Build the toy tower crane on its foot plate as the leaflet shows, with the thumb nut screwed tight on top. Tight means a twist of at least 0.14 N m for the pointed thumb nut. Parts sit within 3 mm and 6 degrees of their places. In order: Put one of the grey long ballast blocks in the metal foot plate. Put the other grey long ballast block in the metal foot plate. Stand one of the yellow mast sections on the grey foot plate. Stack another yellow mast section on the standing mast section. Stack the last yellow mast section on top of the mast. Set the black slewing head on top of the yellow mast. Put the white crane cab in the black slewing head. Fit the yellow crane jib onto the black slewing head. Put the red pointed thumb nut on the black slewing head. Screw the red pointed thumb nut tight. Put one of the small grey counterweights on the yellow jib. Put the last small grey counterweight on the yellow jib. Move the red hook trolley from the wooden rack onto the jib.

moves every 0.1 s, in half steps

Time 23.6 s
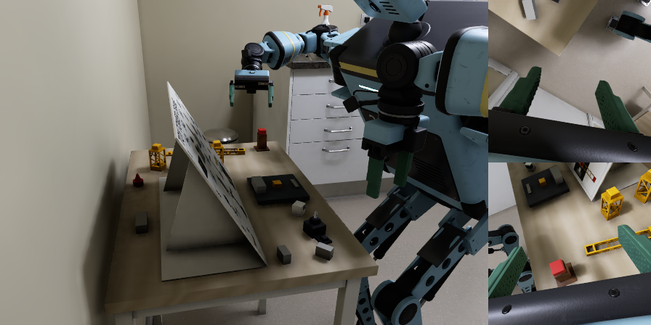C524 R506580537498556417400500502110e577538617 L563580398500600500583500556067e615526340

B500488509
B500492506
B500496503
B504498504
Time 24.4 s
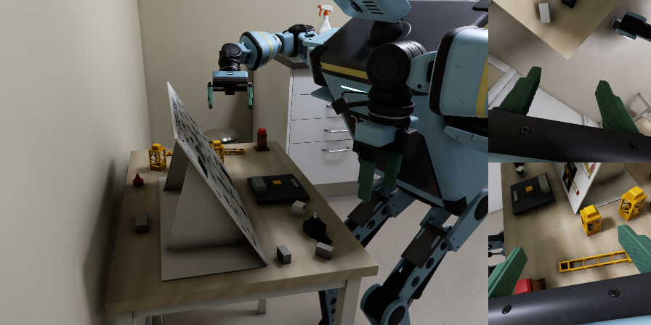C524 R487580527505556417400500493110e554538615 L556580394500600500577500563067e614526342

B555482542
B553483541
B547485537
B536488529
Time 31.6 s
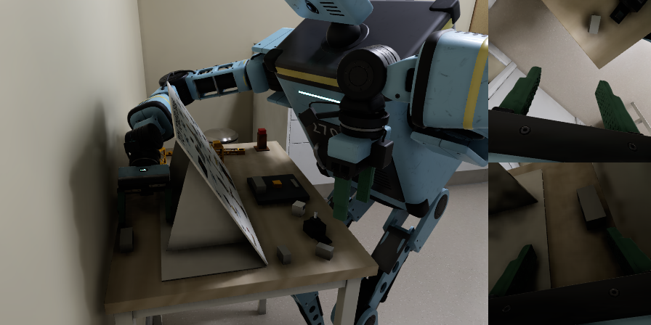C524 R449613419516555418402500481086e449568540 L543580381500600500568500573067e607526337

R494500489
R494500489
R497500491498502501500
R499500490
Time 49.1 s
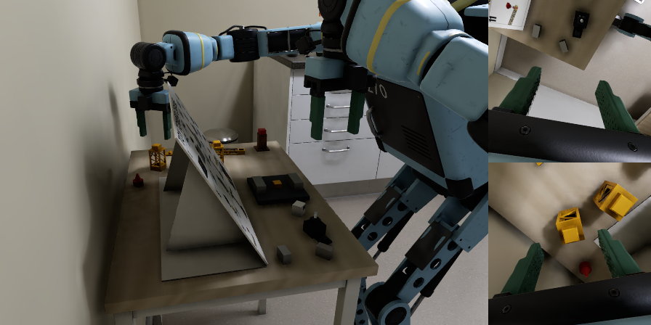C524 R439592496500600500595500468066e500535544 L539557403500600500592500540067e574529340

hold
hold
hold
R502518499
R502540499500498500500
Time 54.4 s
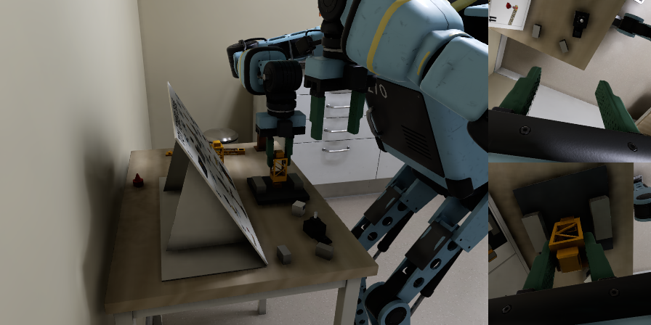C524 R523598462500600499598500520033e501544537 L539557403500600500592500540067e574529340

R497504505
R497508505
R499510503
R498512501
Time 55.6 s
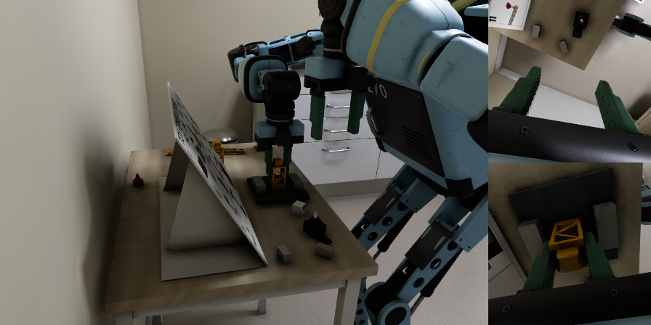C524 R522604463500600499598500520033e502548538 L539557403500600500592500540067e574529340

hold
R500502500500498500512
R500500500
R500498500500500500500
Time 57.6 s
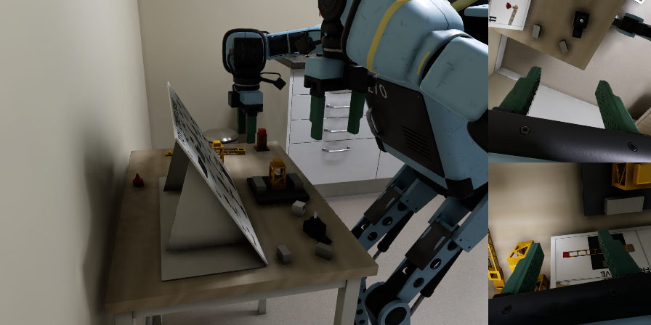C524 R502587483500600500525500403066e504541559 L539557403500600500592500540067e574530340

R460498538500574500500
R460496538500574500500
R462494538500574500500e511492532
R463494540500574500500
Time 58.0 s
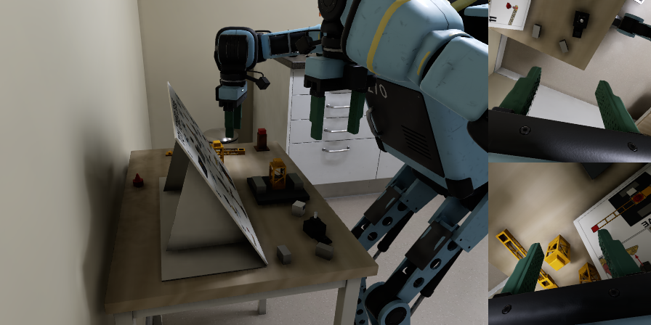C524 R493586491500600500469500405066e506540566 L539556403500600500592500540067e574529340

R462494538500574500500
R460494538500574500500
R460494538500574500500
R463502535500572500500
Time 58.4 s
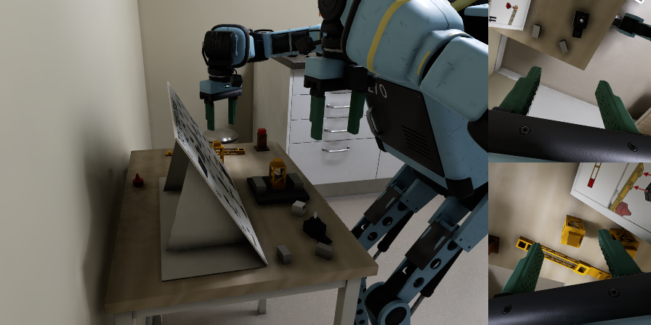C524 R485585500500600500424500436066e509540572 L539557403500600500592500540067e574529340

R468514531501572502500e508500518
R480530521501562502500
R492536509500548500500
R498524501500526500500
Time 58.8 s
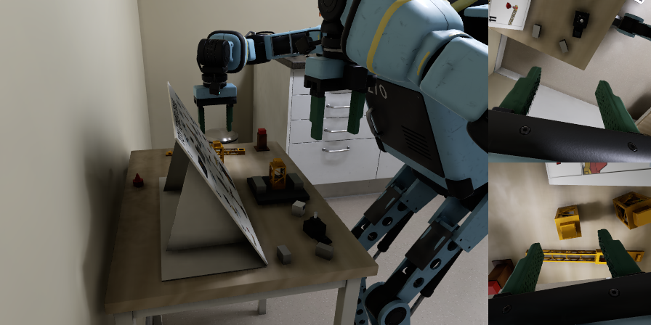C524 R481591504500600501404500472066e510542575 L539557403500600500592500540067e574530340

R499508498
hold
R502500499500500500500
hold
R500500500
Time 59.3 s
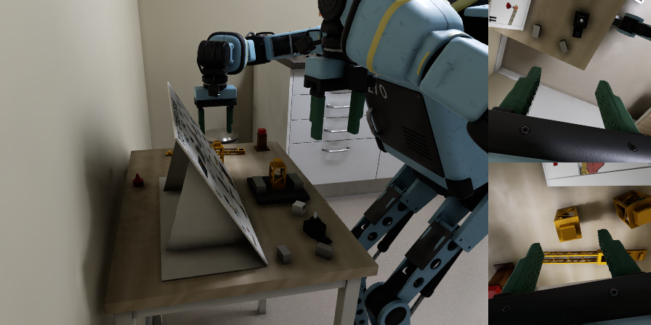C524 R481592503500600501404500474066e510543574 L539557403500600500592500540067e574530340

R500504500
R500522500
R500540500498502501500
R500554500498504501500
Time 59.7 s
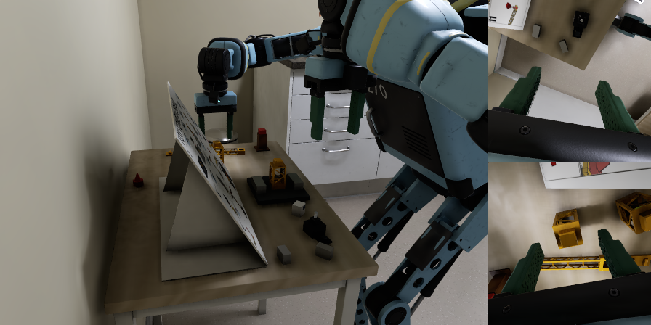C524 R481597503500600500403500475066e511545575 L539557403500600500592500540067e574530340

R503558501500504500480
R502550499500502500500
R500538500
R500520500
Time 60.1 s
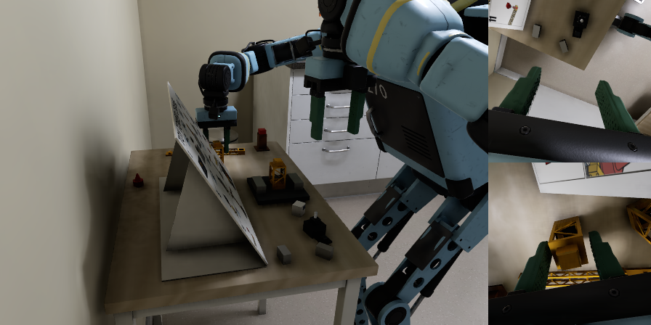C524 R481607503500600500403500476046e512549574 L539557403500600500592500540067e574530340

hold
hold
R500500500500500500460
R500500500500500500460
R500500500500500500461
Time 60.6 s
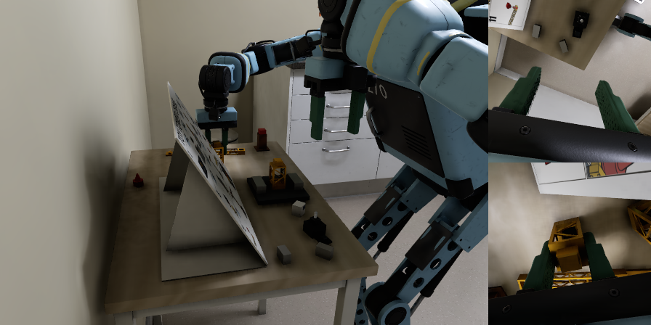C524 R481607503500600500403500476034e513550574 L539557403500600500592500540067e574530340

hold
hold
hold
R502478499500494500500e496484501
R505454496500484500500e494474502
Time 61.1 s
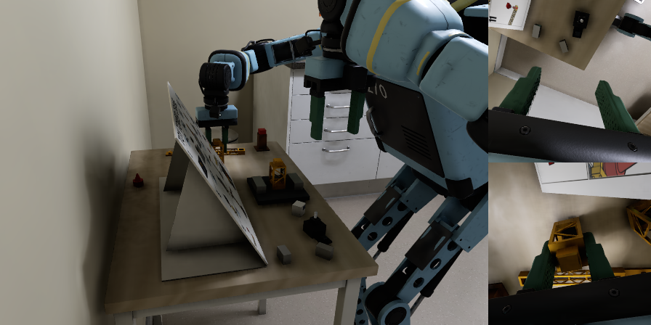C524 R482604503499600500404499473034e512549574 L539557403500600500592500540067e574530340

R523440482500464500500e490472495
R547440464500448500500
R563448450500440500500
R570456445502438499500
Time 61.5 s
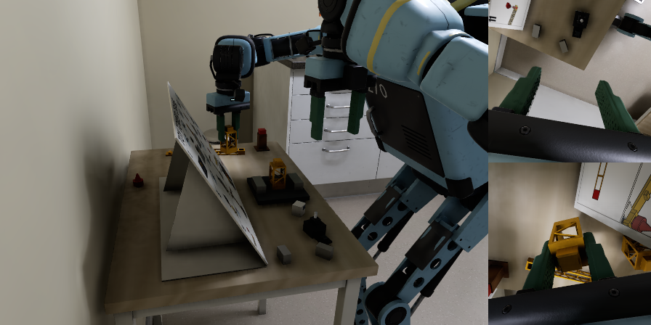C524 R492592495499600500421499438034e510544572 L539557403500600500592500540067e574529340

R572460443501438497500
R572460443499440498500
R573460440500438500500e476484440
R570462439500438500500e476478432
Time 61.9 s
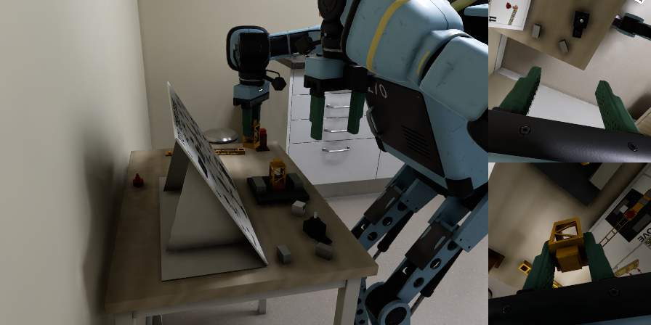C524 R508584482499600500458500409034e504541561 L539557403500600500592500540067e574529340

R567462434500438500500
R564464431499438498500e480468420
R555474425499440498500e485458415
R543490427500444500500e491472416
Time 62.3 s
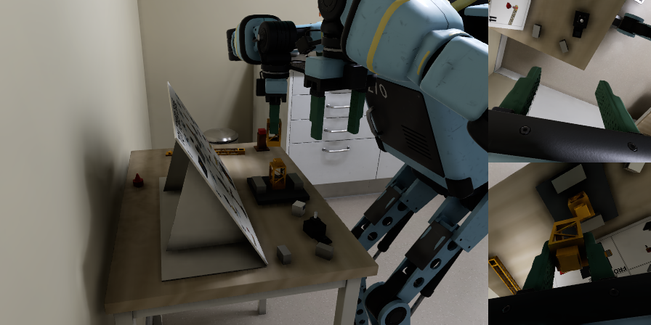C524 R520577467500600500502500400034e500534543 L539556403500600500592500540067e574529340

R526516451500456500500
R509534482500472500500
R499528498498488501500
R498512501498496501500
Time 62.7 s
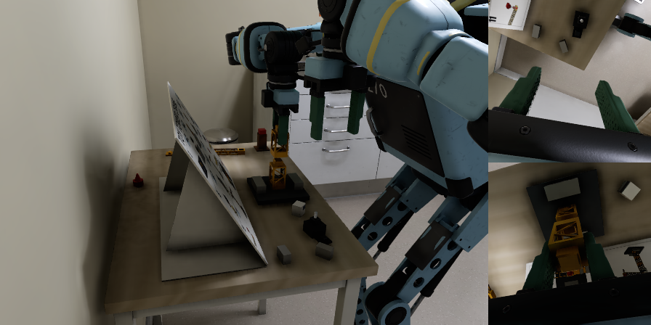C524 R522582463500600500521500402034e500536536 L539557403500600500592500540067e574529340

hold
hold
hold
R499502503500502500500
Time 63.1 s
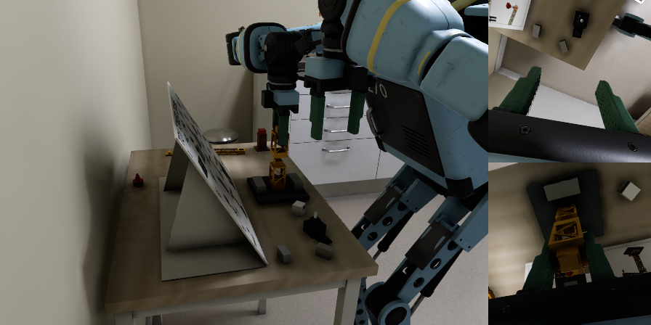C524 R522582463500600500521500402034e500536536 L539557403500600500592500540067e574529340

R497504503
R499506503
R500508500
R500510500
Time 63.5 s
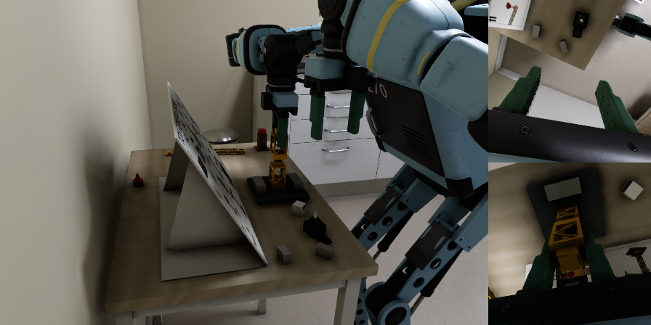C524 R522584463500600500520500402034e500537537 L539557403500600500592500540067e574529340

R500510500
R500508500
R500508500
R500510500
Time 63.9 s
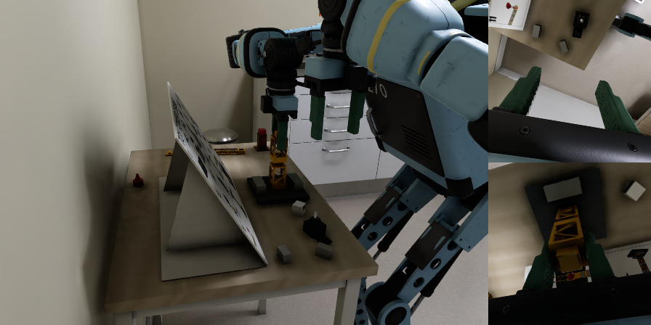C524 R522586463500600500520500402034e500538537 L539557403500600500592500540067e574529340

R500510500
R500510500
R500510500
R500510500
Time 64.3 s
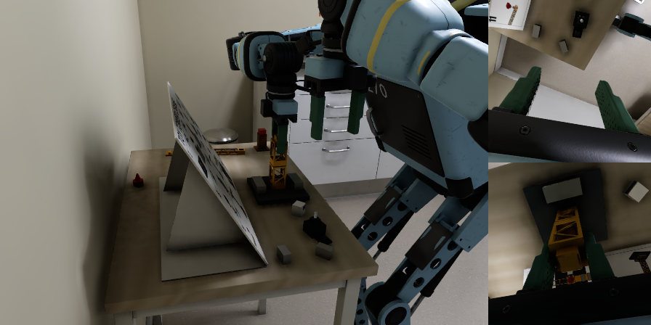C524 R522588463500600500520500402034e500539537 L539557403500600500592500540067e574529340

R500508500
hold
R498504501
hold
hold
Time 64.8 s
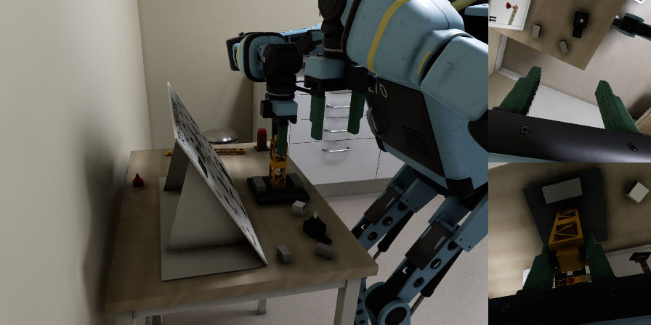C524 R522588463500600500520500402034e500540537 L539557403500600500592500540067e574529340

R500502500500502500512
R500498500
hold
R500494500
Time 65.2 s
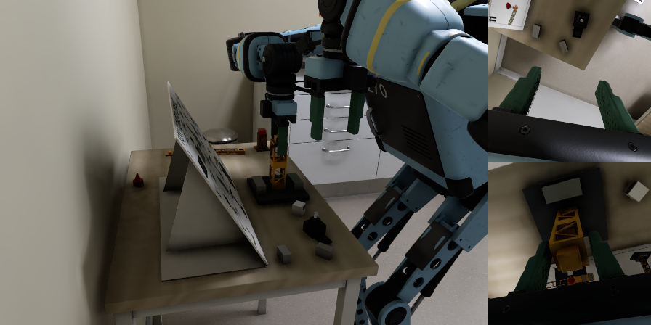C524 R522588463500600500519500402046e500540537 L539557403500600500592500540067e574529340

R500474500
R498446501
R492422509
R480416523502502499521
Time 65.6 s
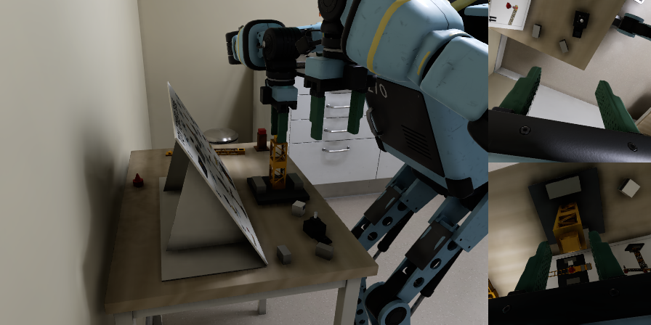C524 R521578464500600499519499402046e500534538 L539557403500600500592500540067e574529340

R460446551502516493500e500468557
R442484574501534485500e507492592
R433504585500544481500
R431508584500548481500
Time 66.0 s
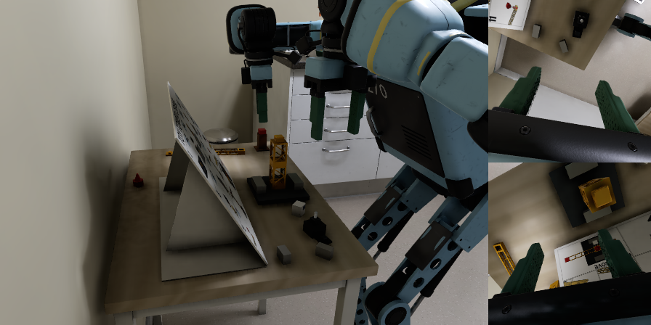C524 R511571478509600499498499400067e501531554 L539557403500600500592500540067e574530340

R429510578500548481500
R425512573498548482500
R419516567494548483500
R414518558492546484500
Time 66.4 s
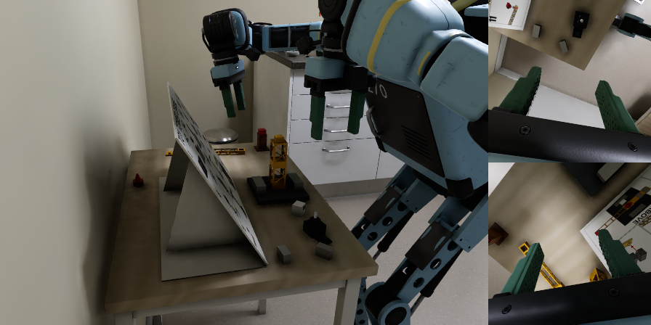C524 R494574493521597491463500407067e507534570 L539557403500600500592500540067e574529340

R409522549492548484500
R405524538491548484500
R400526529489548485500e503508501
R399528520487548487500
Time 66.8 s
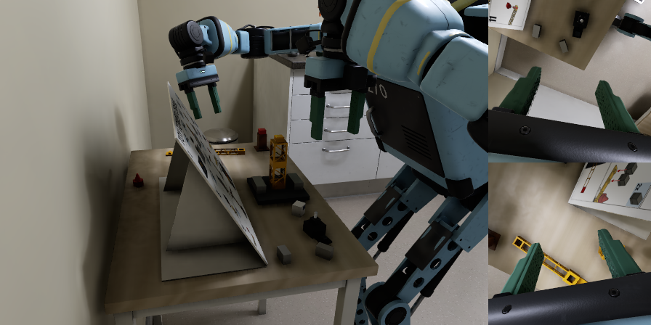C524 R474579502528593475432501426067e509537574 L539557403500600500592500540067e574529340

R401532499486548490500
R412540481486544490500
R445548480489534493500
R477550489493524498500
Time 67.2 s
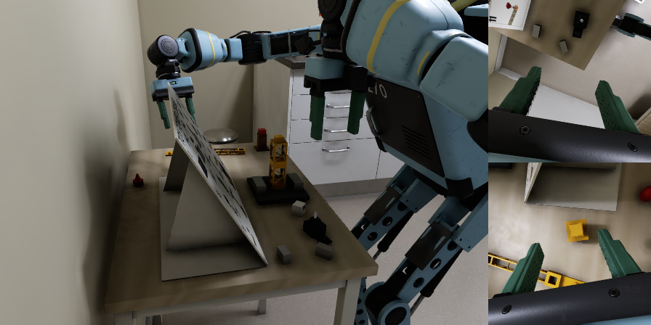C524 R456587501525587458413501451067e507542567 L539557403500600500592500540067e574529340

R496534495496514499500
hold
hold
hold
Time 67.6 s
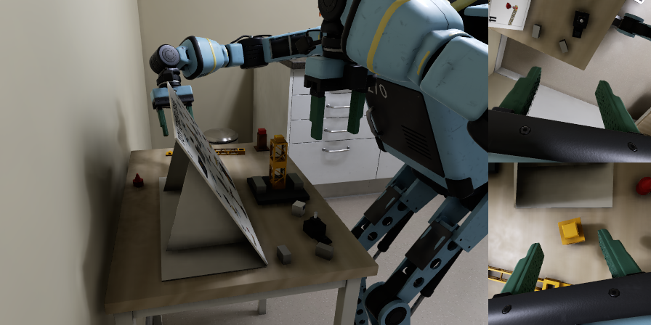C524 R456591501522586455410501457067e508544568 L539557403500600500592500540067e574529340

hold
hold
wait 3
R504520492
R506540485501498502500
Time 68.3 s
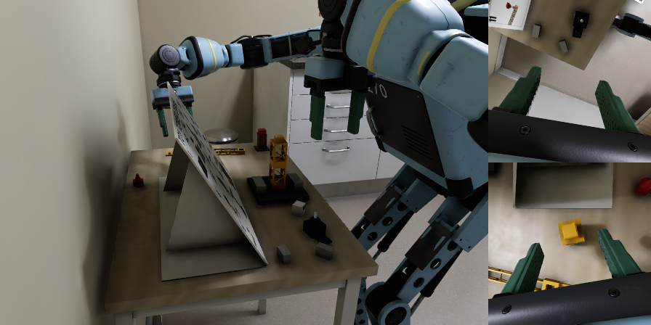C524 R456593500522586455410500457067e508545568 L539557403500600500592500540067e574529340

R508556480501496502500
R508556480501498502480e498518486
R507550483500498500500
R504536488
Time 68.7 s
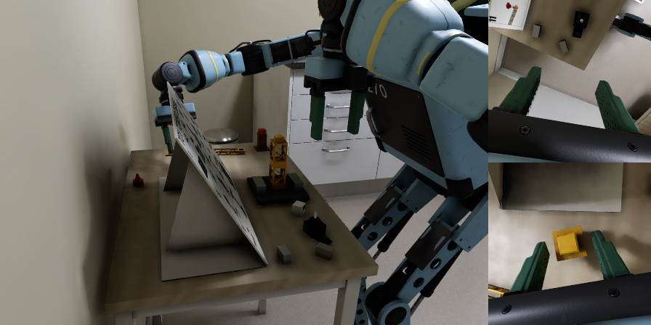C524 R458604496522587456411500455046e508549565 L539557403500600500592500540067e574529340

R504520494
R501506497
hold
R500500500500500500460
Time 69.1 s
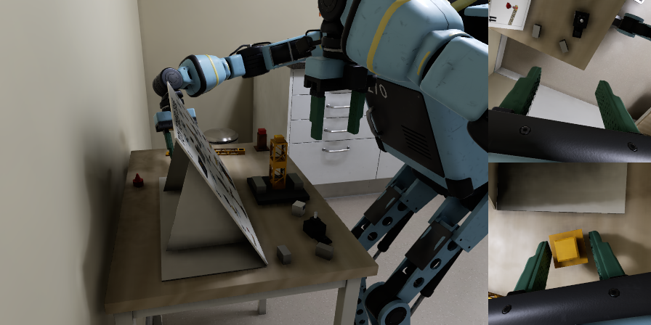C524 R458607495522587456411500454047e508550564 L539557403500600500592500540067e574529340

R500500500500500500460
R500500500500500500460
hold
hold
hold
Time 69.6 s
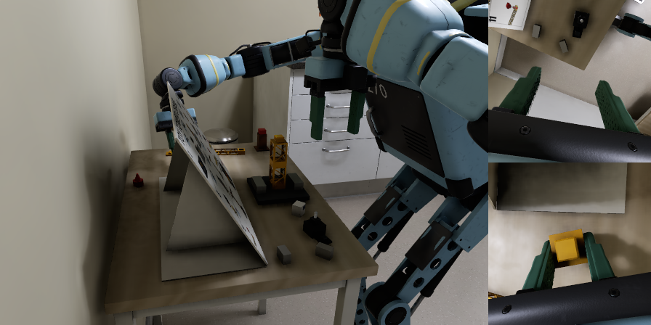C524 R458607495522587456411500455034e508550564 L539557403500600500592500540067e574529340

R500474500500496500500
R504446505500490500500
R520430523500478500500
R543432541500466500500
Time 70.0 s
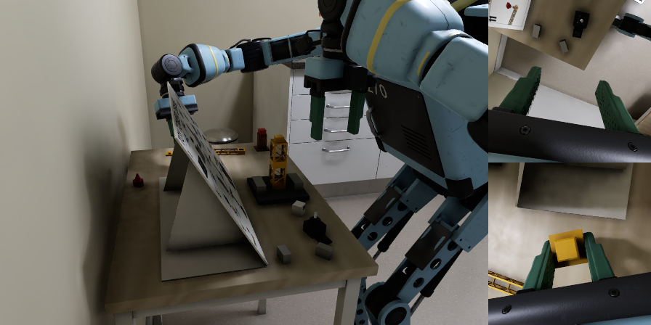C524 R461596498527587459417500444034e508547566 L539557403500600500592500540067e574529340

R569442536500460500500
R586450518501460497500e513478540
R591450489501460497500
R585444464501458497500
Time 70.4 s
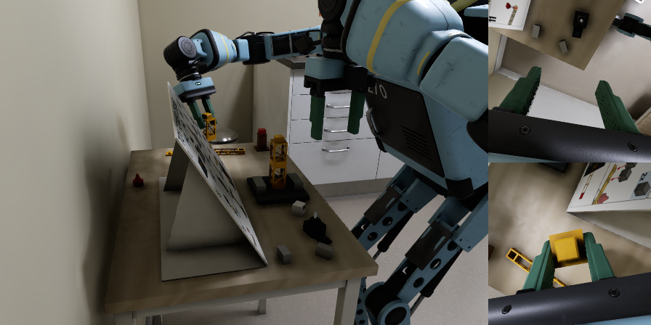C524 R479584500538587469437500423034e510542574 L539557403500600500592500540067e574530340

R580442448499458498500
R577440441499460498500
R575440441500460500500
R575440440500458500500
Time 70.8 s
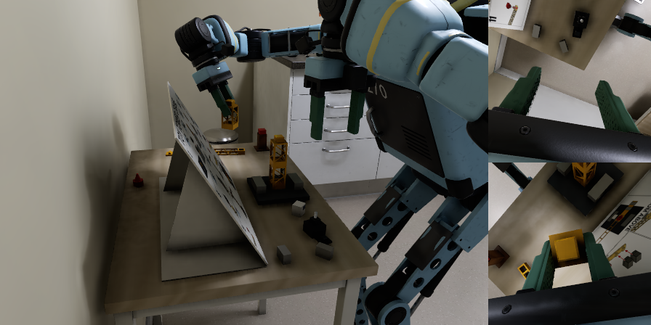C524 R495571488546587482463500407034e506539566 L539557403500600500592500540067e573530340

R574444438499460498500e476476434
R576446437499460498500e478462432
R576454435500460500500e479450429
R577462435500460500500e482460420
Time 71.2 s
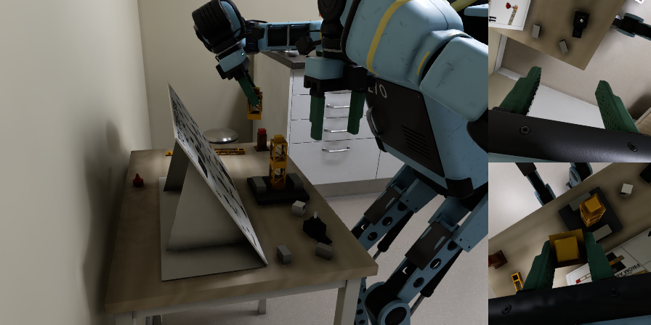C524 R509561476549587495489500401034e501531552 L539557403500600500592500540067e574530340

R577482433499460498500e489466415
R572506436499462498500e495478413
R545532458500470500500e499504439
R518546484500482500500e501522470
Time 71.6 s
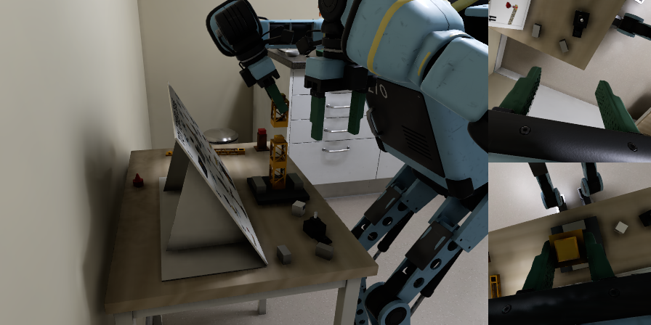C524 R523563463549587510518501402034e499527535 L539557403500600500592500540067e574530340

R504532499500492500500
R501512502
hold
hold
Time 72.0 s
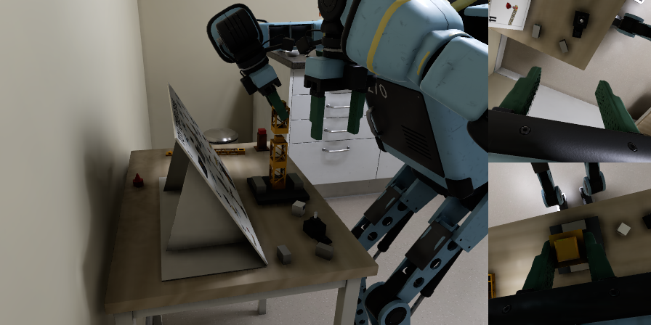C524 R524566463549587511520501402034e499529534 L539557403500600500592500540067e574529340

hold
R498504501
R496506501500498500500
R496508501
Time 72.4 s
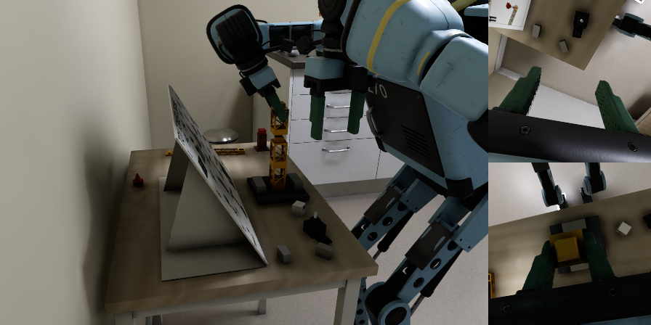C524 R523567463549587511521501402034e499530534 L539557403500600500592500540067e574529340

R498510501
R500512500
R500512500
R500510500
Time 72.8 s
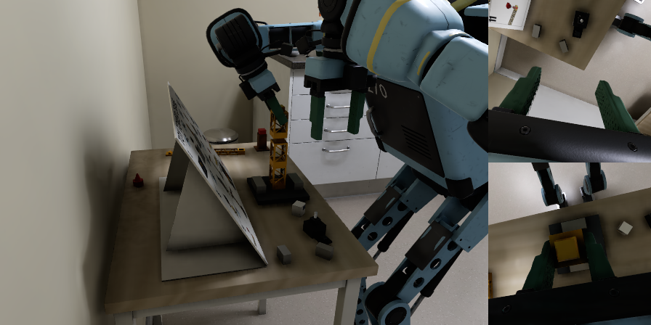C524 R523569463549587511521500402034e499531534 L539557403500600500592500540067e574529340

R500512500
R500518500
R498500501500500500500
hold
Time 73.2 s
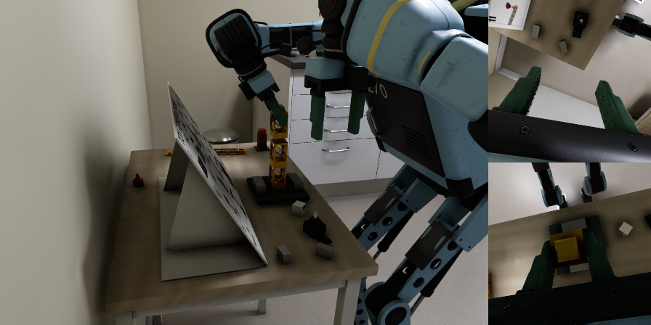C524 R523569463549586511521500402034e499531534 L539557403500600500592500540067e574530340

hold
hold
R502500499
hold
hold
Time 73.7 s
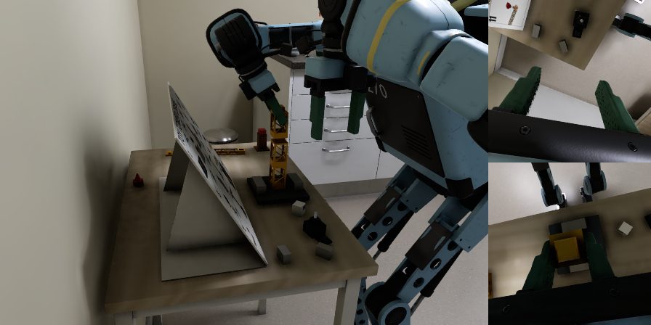C524 R523569463549586511521500402034e499531534 L539557403500600500592500540067e574529340

R500502500
R500504500
R500506500
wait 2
R500502500
R500498500
hold
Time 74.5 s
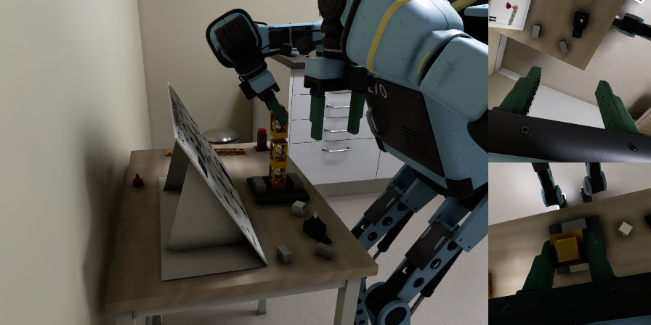C524 R523569463549586511521500402034e499531534 L539557403500600500592500540067e574530340

R502498499
hold
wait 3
R500502500
R500506500
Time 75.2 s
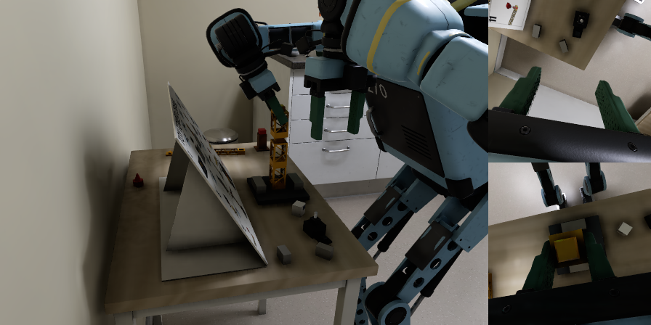C524 R523569463549586511521500402034e499531534 L539557403500600500592500540067e574529340

R500510500
R500512500
R500512500
R500510500
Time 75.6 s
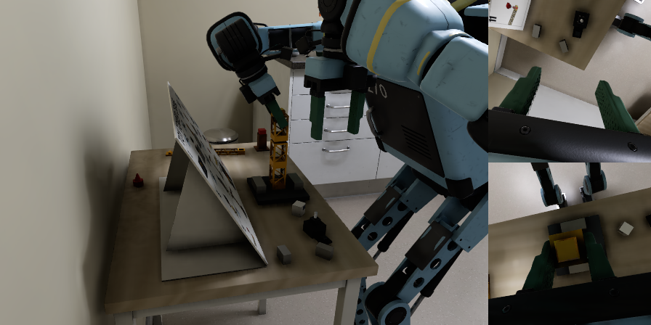C524 R523571463549586511521500402034e499532534 L539557403500600500592500540067e574529340

R500510500
R500508500
hold
hold
R501502502500500500512
